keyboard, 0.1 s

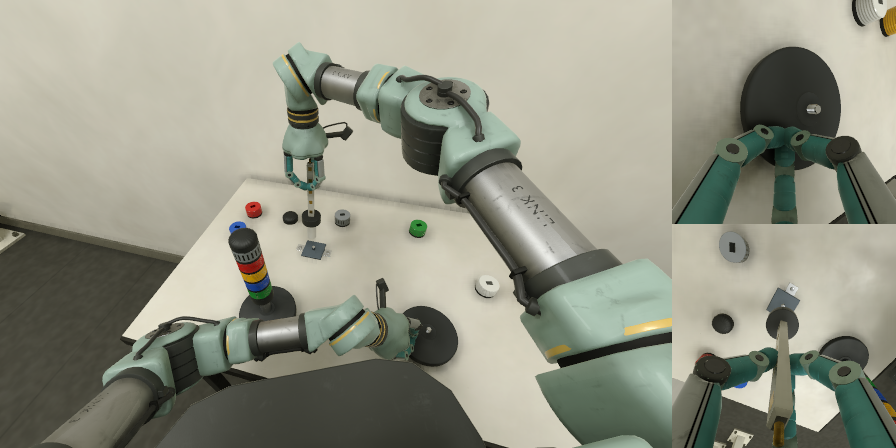R -63 405 532, 0 100 0, -25 0 -97, 4, tips 0 -13 146, 5 6 144, -7 6 145. L 161 616 262, 61 76 24, 71 -65 28, 0, tips 0 6 146, 5 -2 146, -5 -2 146. Base. Head -10 45. Camera 1390, 0 71 70, 100 0 0

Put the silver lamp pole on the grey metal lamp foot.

R> z29 thumb -1 1 0 index 1 0 1 L> z50
